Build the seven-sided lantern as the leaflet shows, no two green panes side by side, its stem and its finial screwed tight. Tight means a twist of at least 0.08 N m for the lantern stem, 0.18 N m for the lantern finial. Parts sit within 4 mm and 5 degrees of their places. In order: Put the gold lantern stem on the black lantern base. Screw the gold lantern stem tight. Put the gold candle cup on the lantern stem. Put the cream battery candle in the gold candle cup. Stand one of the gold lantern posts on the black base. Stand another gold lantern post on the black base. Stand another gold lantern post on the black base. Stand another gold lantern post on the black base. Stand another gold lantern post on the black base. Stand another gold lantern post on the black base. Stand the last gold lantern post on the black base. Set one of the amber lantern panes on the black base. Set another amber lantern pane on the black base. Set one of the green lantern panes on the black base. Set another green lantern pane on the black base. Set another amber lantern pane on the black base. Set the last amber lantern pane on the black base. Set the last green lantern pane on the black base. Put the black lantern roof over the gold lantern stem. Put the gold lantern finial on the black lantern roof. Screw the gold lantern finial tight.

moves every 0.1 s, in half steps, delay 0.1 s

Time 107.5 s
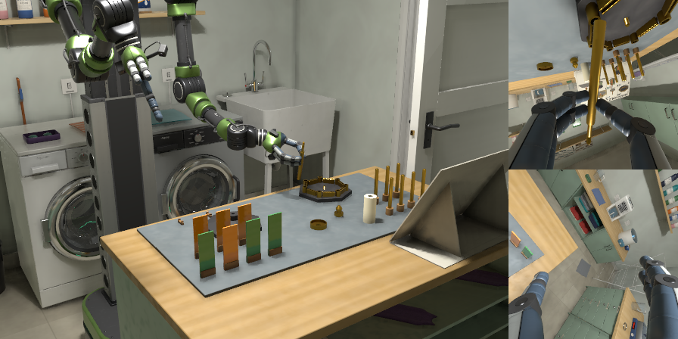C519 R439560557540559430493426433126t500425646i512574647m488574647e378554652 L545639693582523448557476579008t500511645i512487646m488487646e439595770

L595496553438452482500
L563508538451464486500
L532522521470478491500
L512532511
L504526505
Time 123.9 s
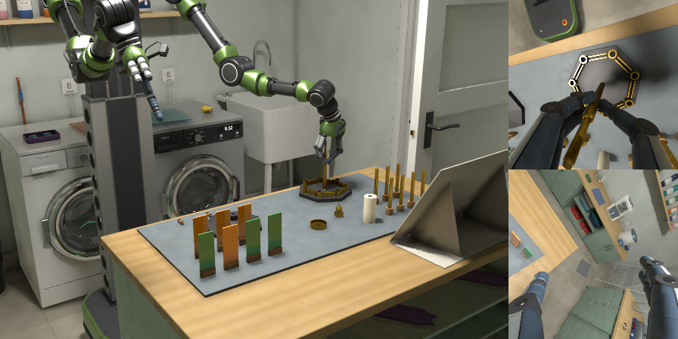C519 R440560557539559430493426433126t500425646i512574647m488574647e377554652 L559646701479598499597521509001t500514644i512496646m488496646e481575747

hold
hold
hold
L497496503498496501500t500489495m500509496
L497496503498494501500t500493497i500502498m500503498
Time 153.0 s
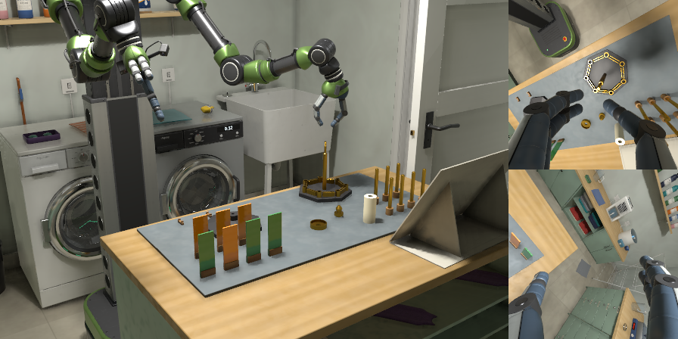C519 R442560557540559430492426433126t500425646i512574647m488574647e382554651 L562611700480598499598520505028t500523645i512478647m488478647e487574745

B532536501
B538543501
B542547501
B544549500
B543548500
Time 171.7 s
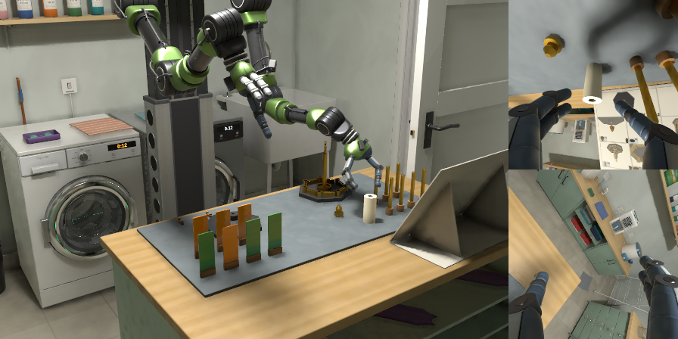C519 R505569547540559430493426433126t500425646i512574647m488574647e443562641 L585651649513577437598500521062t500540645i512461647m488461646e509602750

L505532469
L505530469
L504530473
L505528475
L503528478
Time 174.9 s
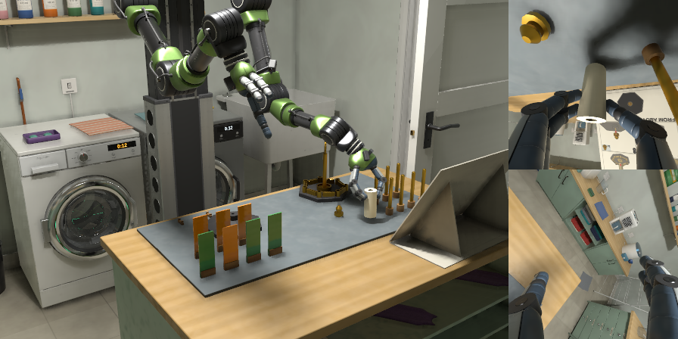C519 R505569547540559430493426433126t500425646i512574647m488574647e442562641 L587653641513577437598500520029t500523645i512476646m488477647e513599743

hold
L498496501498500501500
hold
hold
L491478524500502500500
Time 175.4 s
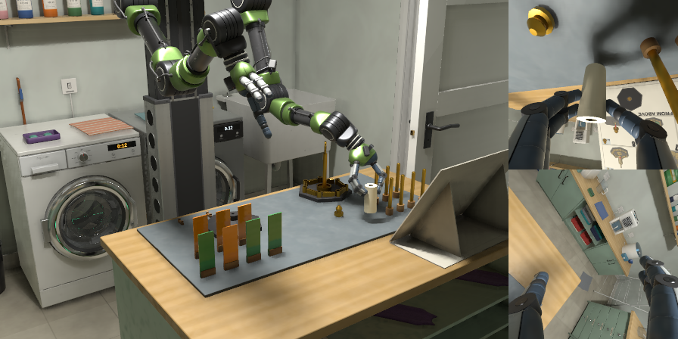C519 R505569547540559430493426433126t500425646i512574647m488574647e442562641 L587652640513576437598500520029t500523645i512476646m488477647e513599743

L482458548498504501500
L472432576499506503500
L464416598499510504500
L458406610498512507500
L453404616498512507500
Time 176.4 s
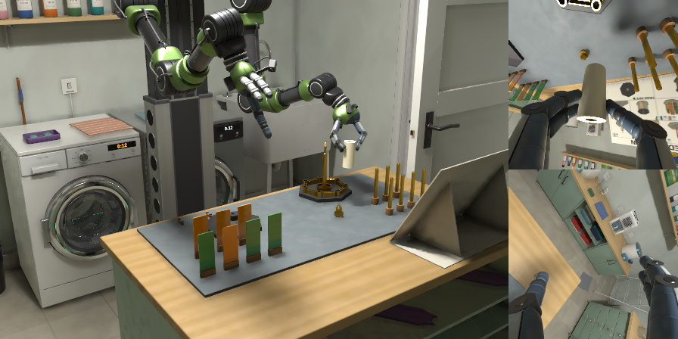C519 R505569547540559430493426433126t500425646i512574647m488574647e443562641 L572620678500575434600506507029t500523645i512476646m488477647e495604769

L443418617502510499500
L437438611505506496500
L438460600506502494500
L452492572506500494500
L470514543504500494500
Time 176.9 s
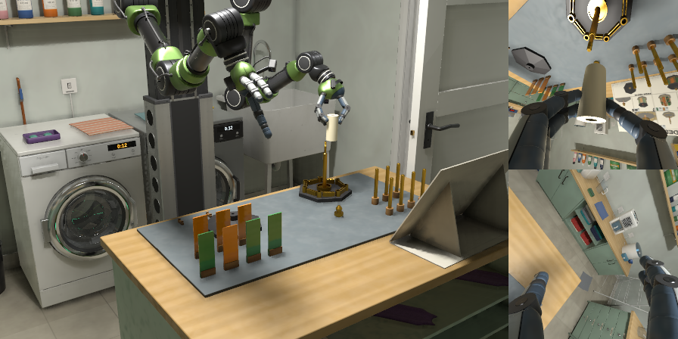C519 R505569547540559430493426433126t500425646i512574647m488574647e443562641 L561608699499577436600504503029t500523645i512476646m488477647e480602779

L485520519
hold
hold
hold
Lt500486496i500514496m500514495
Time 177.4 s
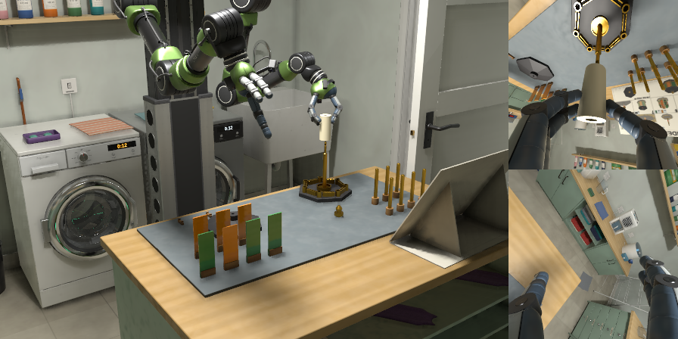C519 R505569547540559430493426433126t500425646i512574647m488574647e443562641 L559611701500578437600502503029t500523645i512476646m488477647e476601782

hold
hold
L501502502502500499500
L501504502
L501508502503500501500
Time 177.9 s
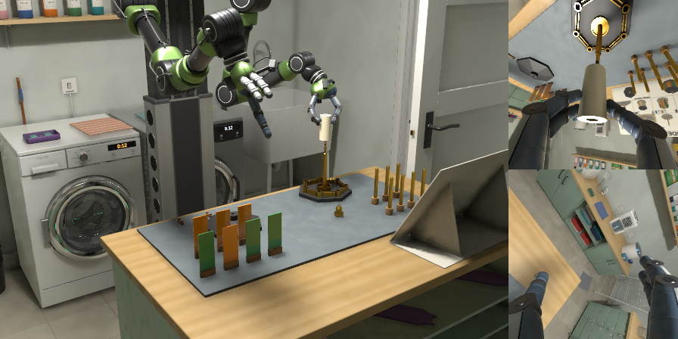C519 R505569547540559430493426433126t500425646i512574647m488574647e443562641 L559611701500578438600502503029t500524645i512477646m488477646e477601782

L501514504
L501530504502504499500
L501548504500510500500
L501560502500514500500
L503568501500516500500
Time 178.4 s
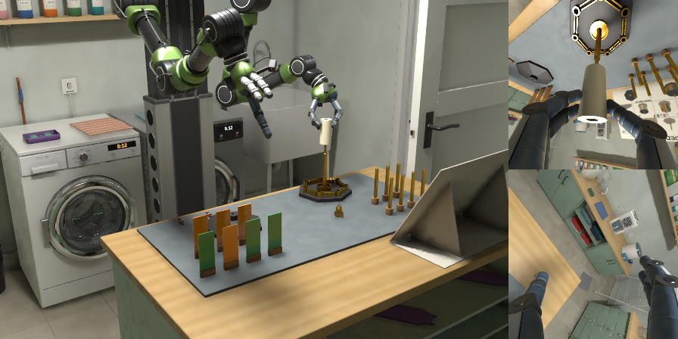C519 R505569547540559430493426433126t500425646i512574647m488574647e443562641 L559618702497579439600503499029t500524645i512477646m488477646e475601782

L501574502500516500500
L501580502500518500500
L501588502500518500500
L501596502499520498500
L501600502499520498500
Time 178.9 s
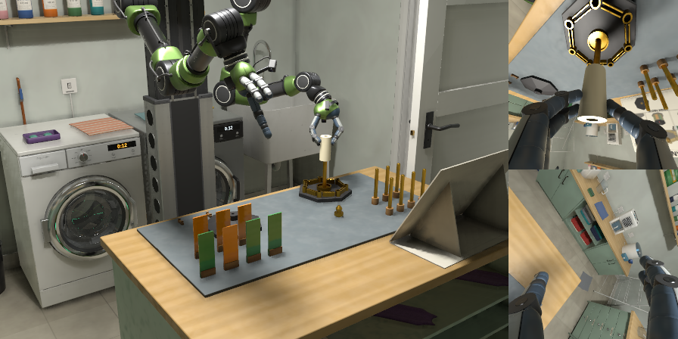C519 R505569547540559430493426433126t500425646i512574647m488574647e443562641 L560635701489579440599503486029t500524645i512477646m488477646e474601781

L501600504499520498500
L501586502500514500500
L499568503500510500500
L499552503
L499540503
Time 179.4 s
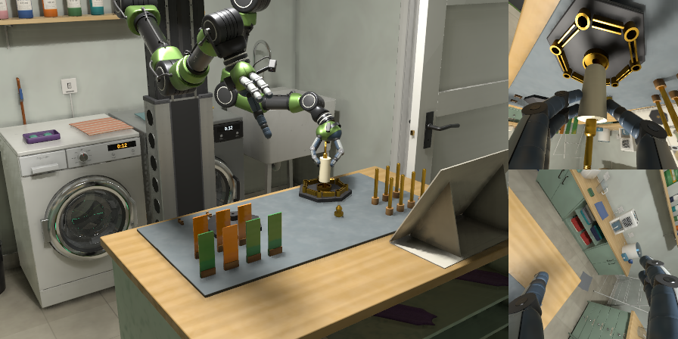C519 R505569547540559430493426433126t500425646i512574647m488574647e443562641 L560651701483579441597503476029t500524645i512477646m488477646e475601779

L499526503
hold
hold
hold
Lt500489497i500510497m500510497
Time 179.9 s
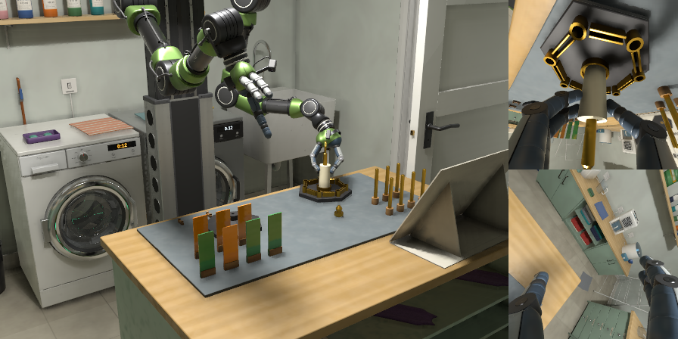C519 R505569547540559430493426433126t500425646i512574647m488574647e443562641 L560655701483579441597502476031t500524645i512476646m488476646e476601779

L499500503t500496499i500503499m500503499
Lt500501500i500499500m500499500
Lt500502500i500498500m500498500
Lt500503500i500497500m500497500
Lt500504500i500496500m500496500
Lt500510500i500490500m500490500
Lt500509500
Lt500507500
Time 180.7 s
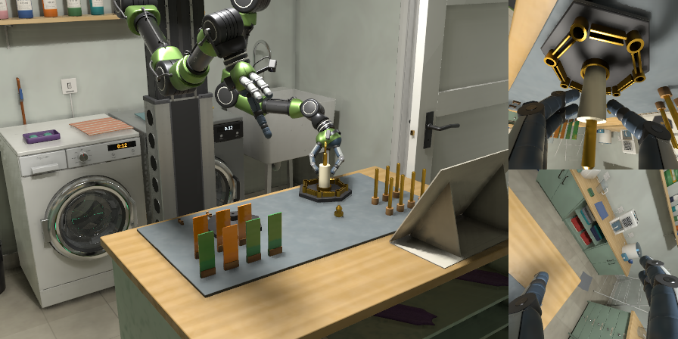C519 R505569547540559430493426433126t500425646i512574647m488574647e443562641 L560655702483579441597502476046t500532645i512469646m488469646e475601779

Li500497500m500497500
hold
L499498503
L499498504
hold
L499496504
L501494504
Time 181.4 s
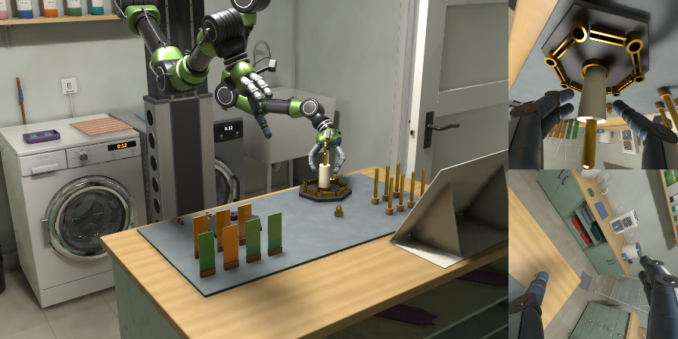C519 R505569547540559430493426433126t500425646i512574647m488574647e443562641 L560655702483579441597502476055t500537645i512465646m488465646e475601779

L502490506
L503478516
L505464528
L508450537
L512442544
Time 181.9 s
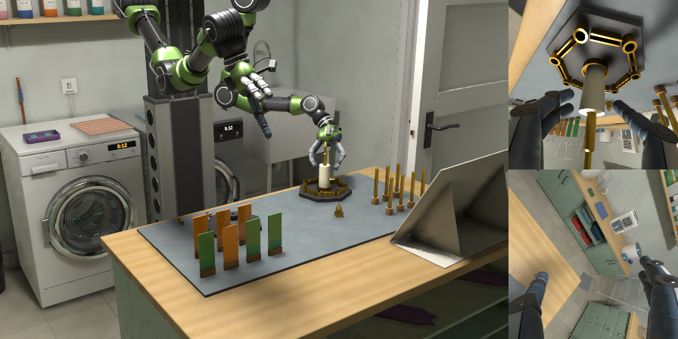C519 R505569547540559430493426433126t500425646i512574647m488574647e443562641 L561650705483579441597502476055t500537645i512465646m488465646e474601778

L512440544
L512446542
L508462531
hold
hold
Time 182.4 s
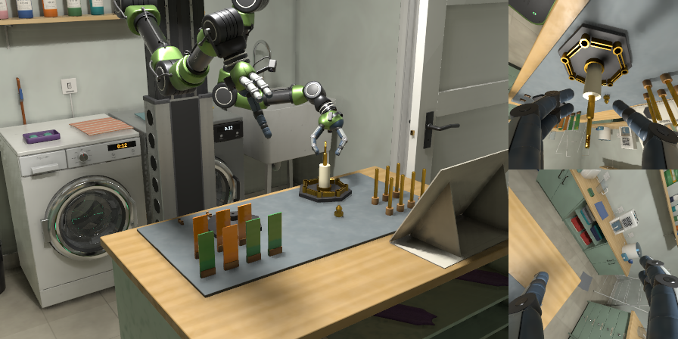C519 R505569547540559430493426433126t500425646i512574647m488574647e443562641 L563641712483579441597502476055t500537645i512464646m488465646e472601775

hold
hold
L530494490512506492500t500492500i500508500m500508500
L563490473526514483500t500488500i500512500m500512500
L594486440536522474500t500488500i500512500m500512500
L610488412543528471500t500498500i500501500m500501500
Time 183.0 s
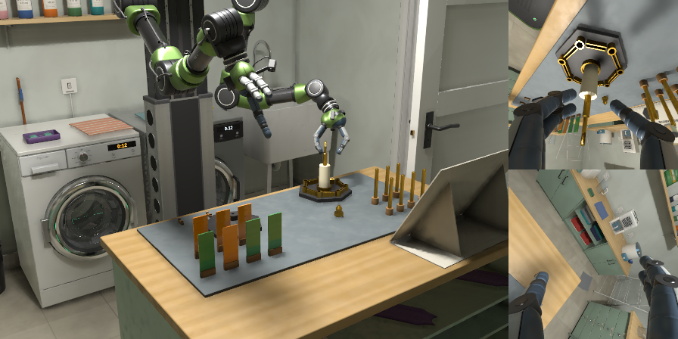C519 R505569547540559430493426433126t500425646i512574647m488574647e443562641 L568640710485584448596500472039t500528645i512473647m488473646e482603773

L612484386543528471500t500495499i500504499m500504499
L607482371546526474500t500499500i500501500m500501500
L601482364547522476500t500495499i500504499m500504499
L591486365548520478500t500493498i500506499m500506499
L569502389543516484500t500500501i500500501m500499500
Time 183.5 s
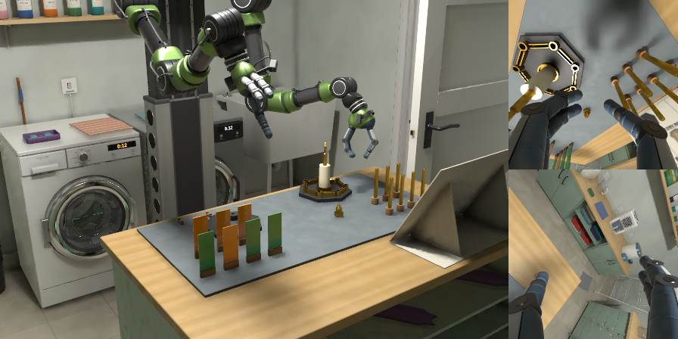C519 R505569547540559430493426433126t500425646i512574647m488574647e443562641 L594638685495599484588496452025t500521644i512478646m488479645e513602755

L546522422534512489500t500498500i500502500m500502500
L524546458521506493500t500502501i500500501m500500501
L512556484t500498499i500502499
L504546499503500497500t500501501i500500501m500500501
hold
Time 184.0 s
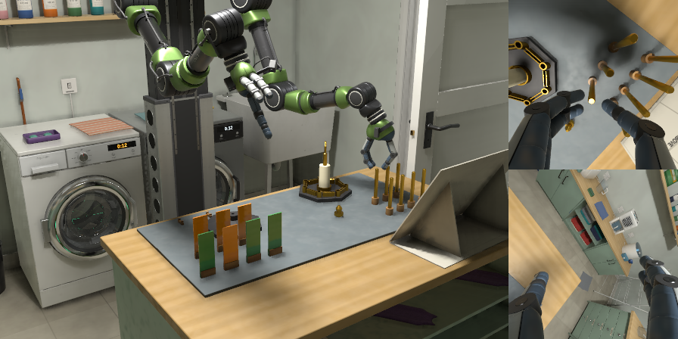C519 R505569547540559430493426433126t500425646i512574647m488574647e442562641 L600646675500600500585500447024t500520645i512480646m488479646e522597744

hold
Lt500501500
L498500501
hold
Li500500499
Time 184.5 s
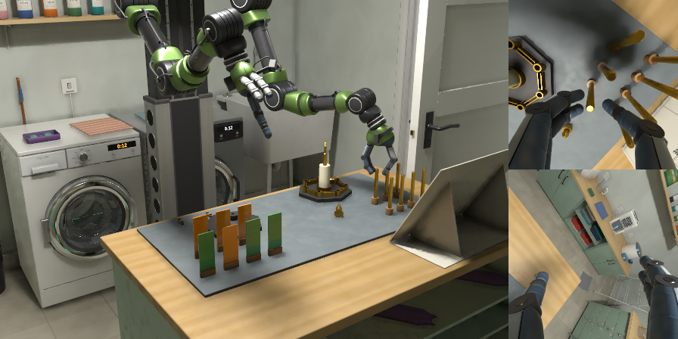C519 R505569547540559430493426433126t500425646i512574647m488574647e442562641 L600647675500600500585500447026t500522645i512479647m488479647e522597744

Lt500495501i500505500m500503501
Lt500496502i500503501
Lt500496502i500503501m500503501
Lt500494500i500504500m500505500
Lt500492499i500505500m500505500
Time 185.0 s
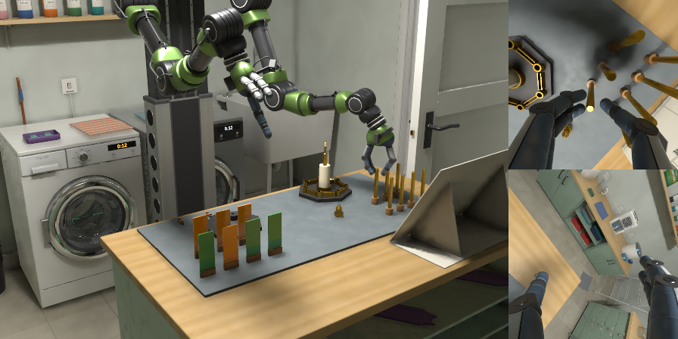C519 R505569547540559430493426433126t500425646i512574647m488574647e442562641 L600647675500600500585500447017t500517647i512483648m488483648e522597744

Lt500492498i500505499m500506499
Li500506499m500506499
Li500504499
hold
Lm500503499
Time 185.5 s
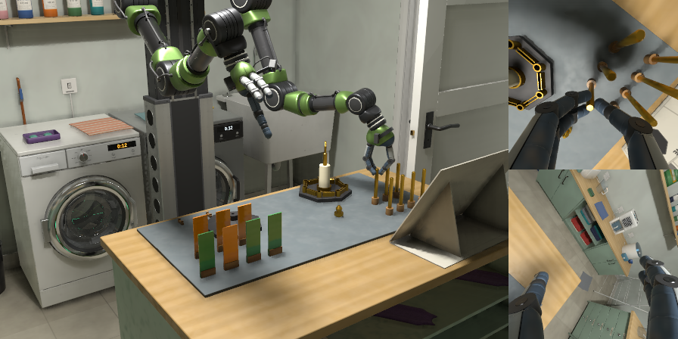C519 R505569547540559430493426433126t500425646i512574647m488574647e442562641 L600647675500600500585500447003t500510646i512489647m488489647e522597744

Lt500498500i500502500m500504499
Lt500497499i500503499m500504498
Li500504499m500504498
Lt500496499m500504498
hold
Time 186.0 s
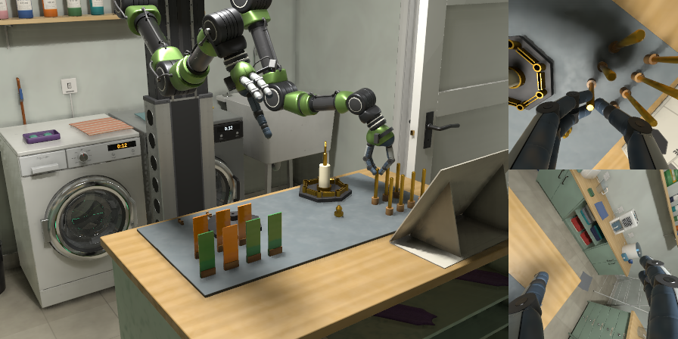C519 R505569547540559430493426433126t500425646i512574647m488574647e442562641 L600647675500600500585500447001t500509646i512491647m488491646e522597744

L498496501
L498492501
L498484501
L499474503
L499464503
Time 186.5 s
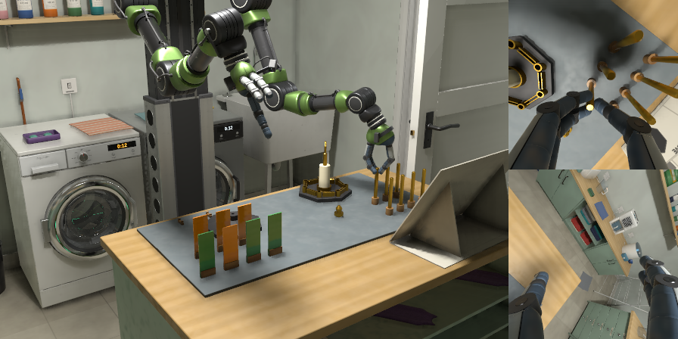C519 R505569547540559430493426433126t500425646i512574647m488574647e442562641 L600645675500600500585500447001t500509646i512491647m488491646e522597744

L498458501
L498462501
hold
hold
hold
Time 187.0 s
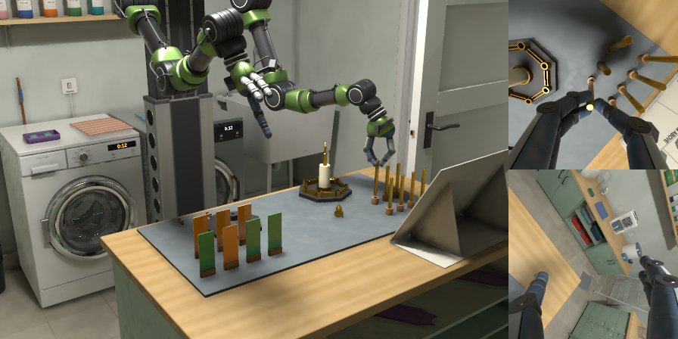C519 R505569547540559430493426433126t500425646i512574647m488574647e442562641 L600640675500600500585500447001t500509646i512491647m488491646e523597743

hold
L470488510500496500500
L435480521500490500500
L395470532500484500500
L368464541498480501500
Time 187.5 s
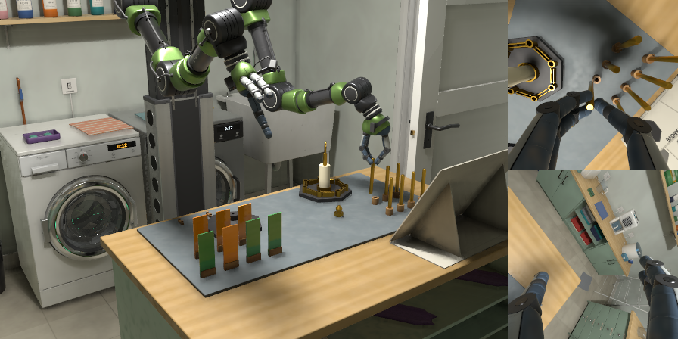C519 R505569547540559430493426433126t500425646i512574647m488574647e442562641 L590637678500600500588500452001t500509646i512491647m488491646e517599747

L351460546497478499500
L346460550500476500500
L345460554504474499500
L350462561508474499500
L362470580513472500500
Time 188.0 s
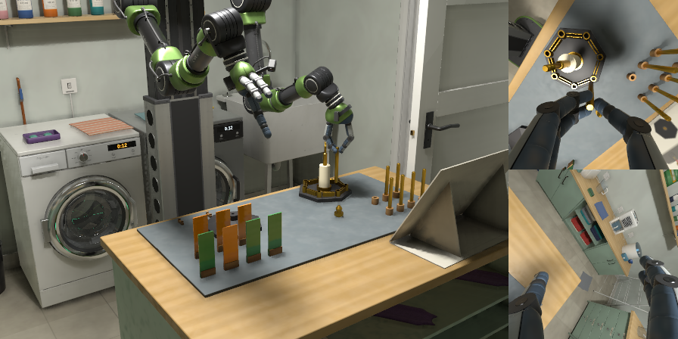C519 R505569547540559430493426433126t500425646i512574647m488574647e442562641 L559629688502600501595498468001t500509646i512491647m488491646e501604761

L380482602515474501500
L414510618509478501500
L446534618500486500500
L474550595494492500500
L491550562492496501500
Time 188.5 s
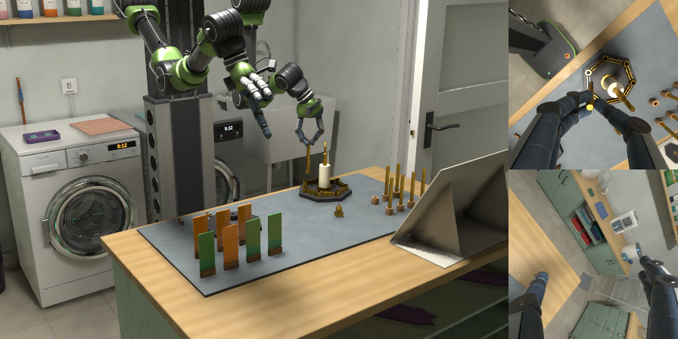C519 R505569547540559430493426433126t500425646i512574647m488574647e443562641 L545633709502600503598499479001t500509646i512491647m488491646e489603782

L498536532
hold
hold
hold
hold
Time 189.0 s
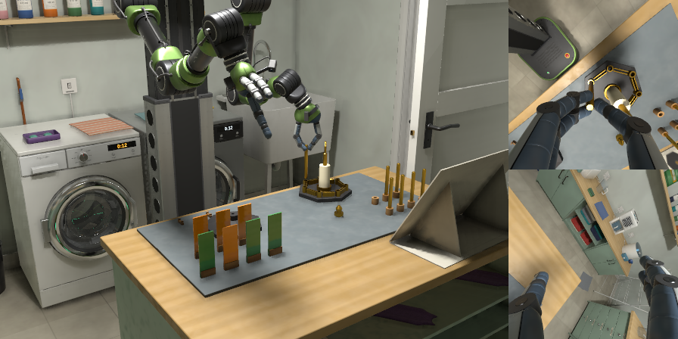C519 R505569547540559430493426433126t500425646i512574647m488574647e443562641 L545637711501600502598499480001t500509646i512491647m488491646e485602787

L499498503
L498500501
L499506498503500501500
L499508496
hold
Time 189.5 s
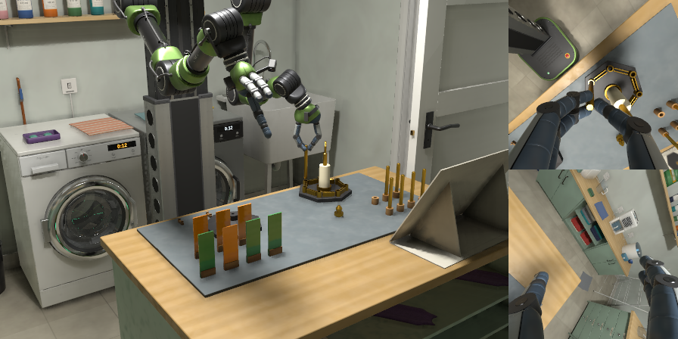C519 R505569547540559430493426433126t500425646i512574647m488574647e443562641 L545637711501600503598500480001t500509646i512491647m488491646e486602787

hold
hold
hold
L499504503
L500510500
L500518500
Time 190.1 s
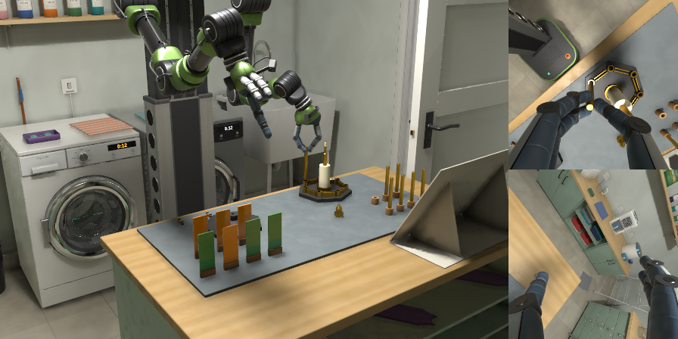C519 R505569547540559430493426433126t500425646i512574647m488574647e443562641 L545638711501600503598500480001t500509646i512491647m488491646e486602787

L498522501
L499526503
L499528503
L499520503
hold
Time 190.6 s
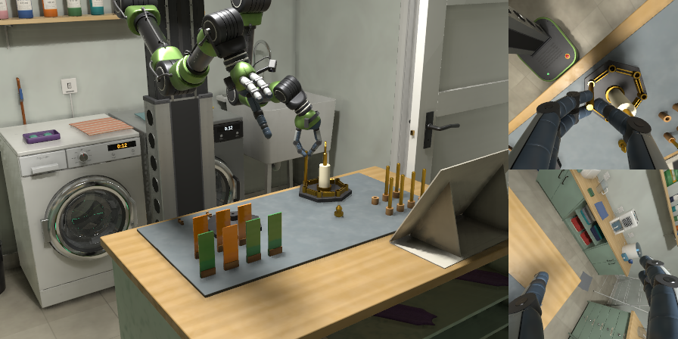C519 R505569547540559430493426433126t500425646i512574647m488574647e443562641 L545643711501600503598500480001t500509646i512491647m488491646e486602787

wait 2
Lt500500499i500499500m500499501
Lt500500501i500499500m500500501
L499500503t500502500i500499500m500499500
L499498503t500503500i500497500m500497499
L499496503t500504499i500496500m500496499
L499488503t500509500i500491500m500491500
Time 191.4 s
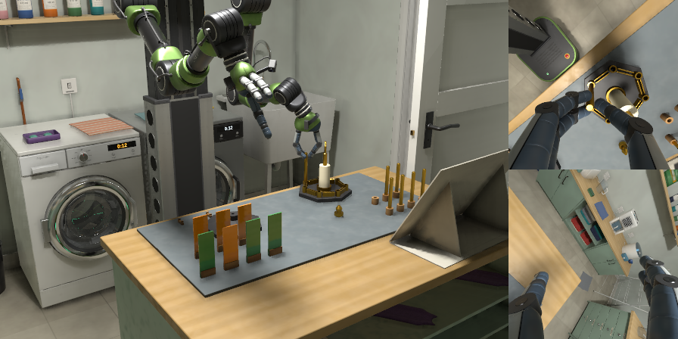C519 R505569547540559430493426433126t500425646i512574647m488574647e443562641 L545644711501600503598500480006t500512646i512488647m488489646e485602787

L498466501t500511500i500488500m500486501
L497442490t500508500i500492500m500492501
L488442458511504503500i500497500
L487456422520508504500
L521476396523510505500
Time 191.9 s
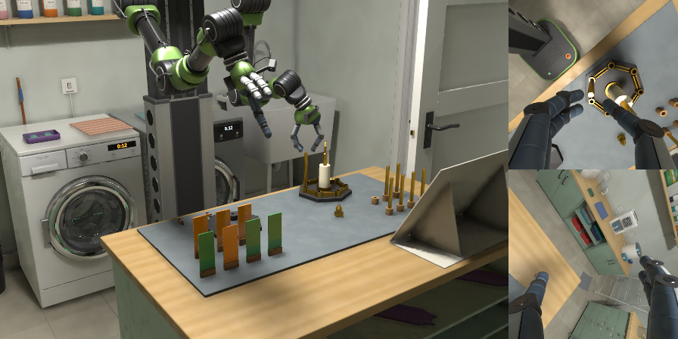C519 R505569547540559430493426433126t500425646i512574647m488574647e443562641 L544635706500600507598501478027t500522646i512479647m488479647e490603780

L567490390514510504500
L614498404505508503500
L640502425496508501500
L655502448492508501500
L663502464489508499500
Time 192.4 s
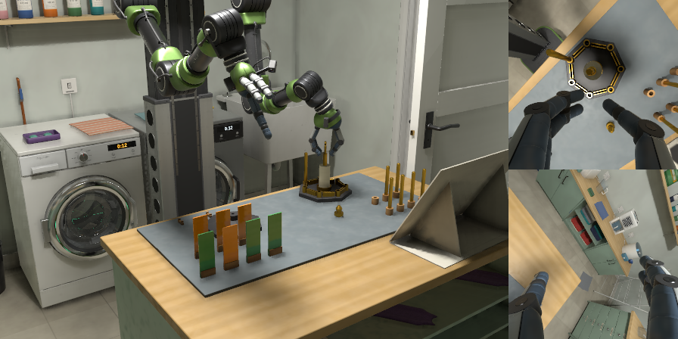C519 R505569546540559430493426433126t500425646i512574647m488574647e443562641 L564635687498599513596505472026t500522646i512479647m488479647e504603755

L667504477487508498500
L670506485486508496500
L668508488486510496500
L661512490486510496500
L628524494487508498500
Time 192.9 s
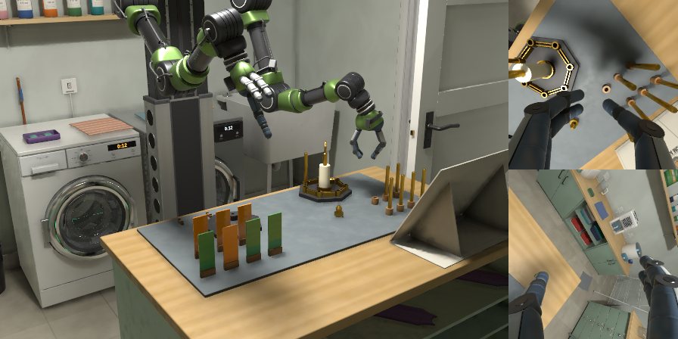C519 R505569547540559430493426433126t500425646i512574647m488574647e442562641 L601637682499600504594502465026t500522646i512479647m488479647e521598744

L592538498489506497500
L551554500
L521562501
L505548503
hold
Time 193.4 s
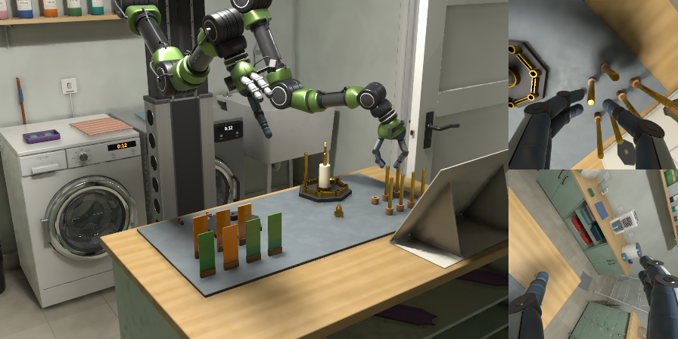C519 R505569547540559430493426433126t500425646i512574647m488574647e442562641 L611646682500600500593501463026t500522646i512479647m488479647e527595743

hold
hold
hold
hold
L496498501t500496501i500503501m500503501
hold
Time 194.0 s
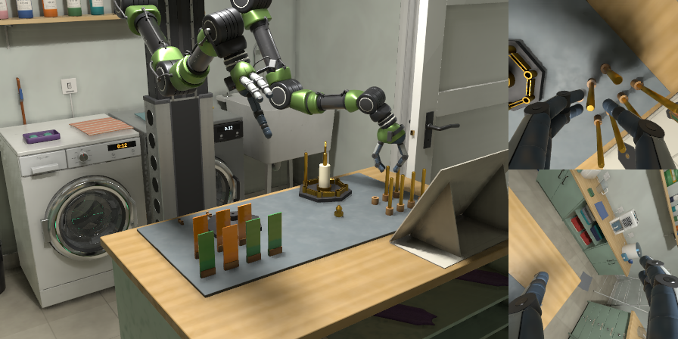C519 R505569547540559430493426433126t500425646i512574647m488574647e442562641 L611648682500600500593500463025t500522646i512479647m488479647e527596743

Lt500495501i500503501m500503501
Lt500494500i500504500m500504500
Lt500493499i500505500m500505500
Lt500493499i500505500m500505500
Lt500495499i500506499m500505499
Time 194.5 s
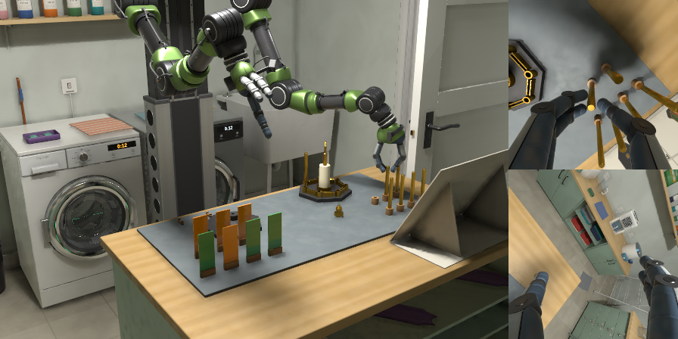C519 R505569547540559430493426433126t500425646i512574647m488574647e442562641 L611648682500600500593500463008t500511646i512486648m488486648e527596743

Li500505499m500505499
hold
hold
L501494502t500498500m500502500
L501488502t500497499i500502499m500503499
L500478500t500496499i500503499m500504499
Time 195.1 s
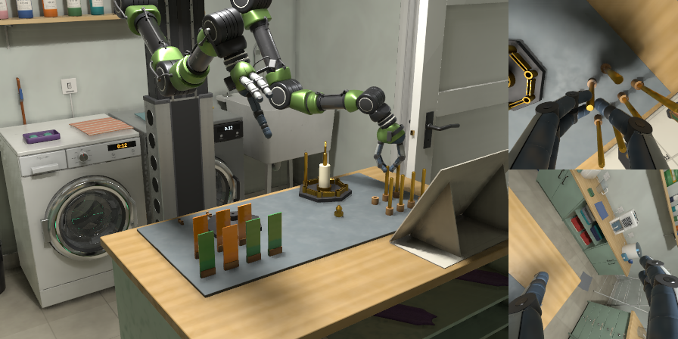C519 R505569547540559430493426433126t500425646i512574647m488574647e442562641 L611647682500600500593500463003t500510646i512489647m488490647e527596743

L500470500i500504499m500505499
L500462500t500496498
L500462500i500504498m500504498
L499472503m500503498
L499484503t500497498m500501499
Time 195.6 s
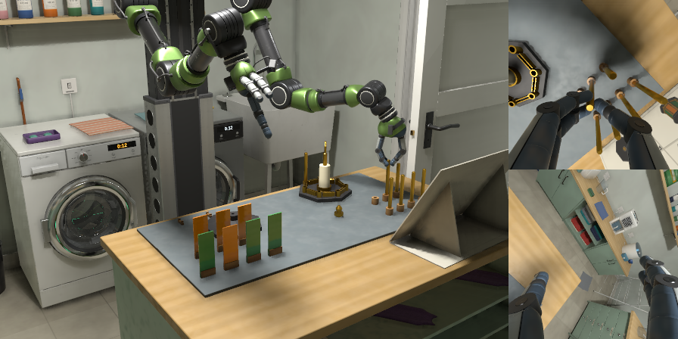C519 R505569547540559430493426433126t500425646i512574647m488574647e442562641 L611641682500600500593500463001t500509645i512491646m488491646e527595743

hold
L498496501
hold
hold
hold
hold
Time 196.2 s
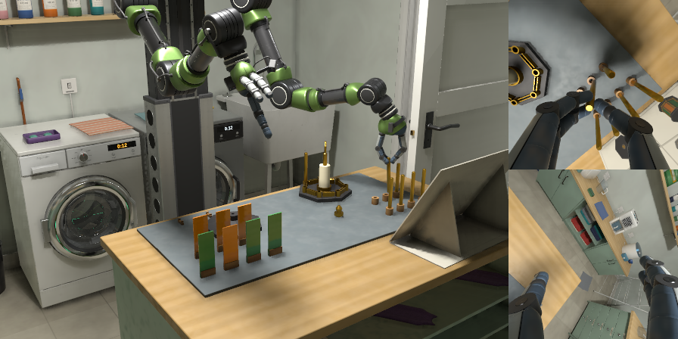C519 R505569547540559430493426433126t500425646i512574647m488574647e442562641 L611640682500600500593500463001t500509645i512491646m488491646e528595743

L496498501
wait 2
L468490504498498501500
L434480505497496499500
L393474507496492499500
L367472512496488499500
L349474515496486501500
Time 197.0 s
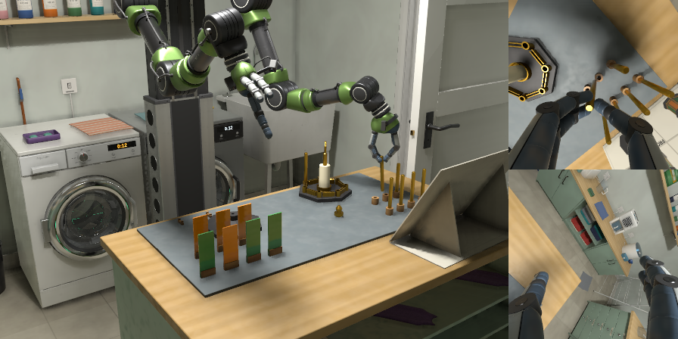C519 R505569547540559430493426433126t500425646i512574647m488574647e442562641 L597637682501600498594499467001t500509645i512491646m488491646e518599747

L342476520497486503500
L342480526497486505500
L344484532501486508500
L346490537503484510500
L349494540508484512500
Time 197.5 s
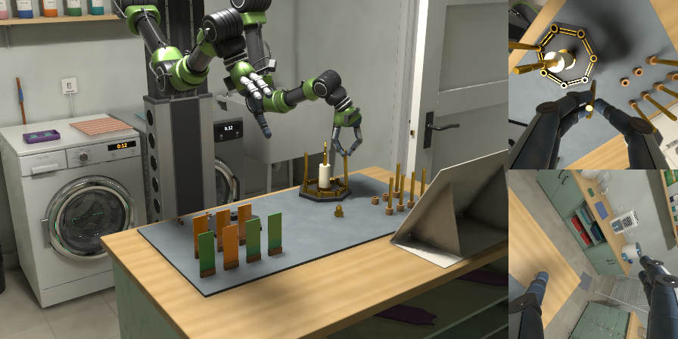C519 R505569547540559430493426433126t500425646i512574647m488574647e443562641 L566633687498600497597501476001t500509645i512491646m488491647e502604760

L361500545508482512500
L380506545508484510500
L416518538504488505500
L450526527501492502500
L476522516
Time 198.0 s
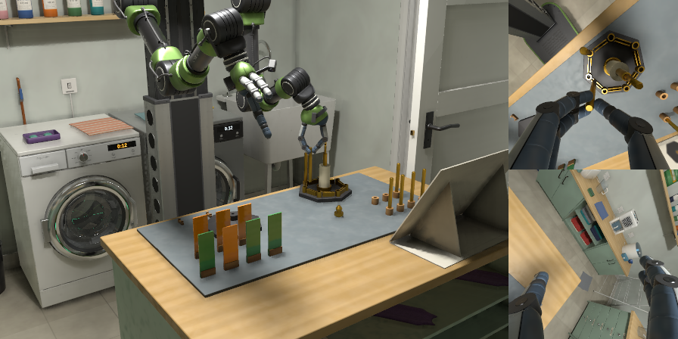C519 R505569547540559430493426433126t500425646i512574647m488574647e443562641 L543635694494600500599506486001t500509645i512491646m488491647e494604772

L492514507
hold
hold
hold
hold
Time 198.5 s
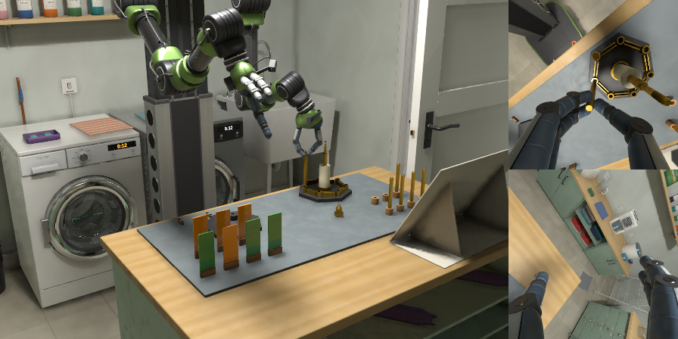C519 R505569547540559430493426433126t500425646i512574647m488574647e443562641 L542637695494600499599506487001t500509645i512491646m488491647e494604773

L499502503501500502500
L501504502
hold
L500502500
hold
hold
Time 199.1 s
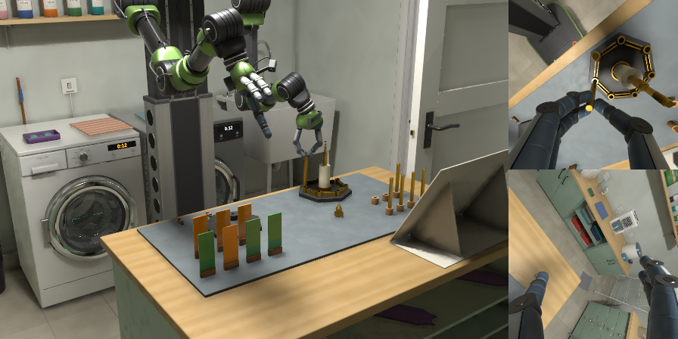C519 R505569547540559430493426433126t500425646i512574647m488574647e443562641 L543638694493600500599507487001t500509645i512491646m488491647e494604773

hold
L501504502
L501510502
L501518502
L499522503
L499526503
